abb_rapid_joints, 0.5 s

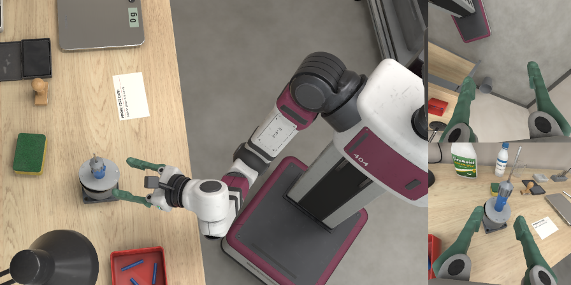R joints 19 7 108 -54 -100 -125, 423 -417 149, 25 -85 -47, -96 -28 0, 60. L joints 3 131 127 -54 69 -150, 271 288 262, 0 0 -100, 0 100 0, 100. Torso joints 814. Camera 675 -157 1354, -34 -13 -93, -60 79 11
T_ROB_R: MoveAbsJ [18.6,6.5,108.4,-54.1,-100.4,-125.3], vmax, fine, tool0;
T_ROB_R: g_MoveTo 59.9;
T_ROB_L: MoveAbsJ [2.7,130.6,127.1,-54.3,69.2,-149.9], vmax, fine, tool0;
T_ROB_L: g_MoveTo 100.0;
Set_torso [814.4];

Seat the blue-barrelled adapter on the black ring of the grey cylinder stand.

T_ROB_R: MoveAbsJ [19.0,4.2,109.1,-56.8,-100.7,-126.6], vmax, fine, tool0;
T_ROB_L: MoveAbsJ [2.9,130.1,127.0,-54.5,69.5,-149.8], vmax, fine, tool0;
